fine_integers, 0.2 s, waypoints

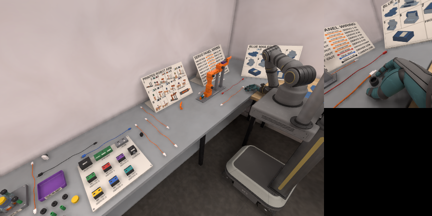R 396 -229 10, 78 46 -42, 50 -86 0, 22, tips 13 15 105, 13 64 105, 5 37 62. Base. Camera -98 996 785, 66 -42 -62, -61 -79 -11
39569,-22930,983,-23504,-6383,-15035,2245,1270,1499,10454,1295,6352,10526,527,3656,6228,0,0,0

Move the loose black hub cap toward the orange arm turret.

39661,-23089,956,-23517,-6382,-15026,1916,1270,1899,10454,1295,6052,10526,526,3679,6284,-9,-6,1
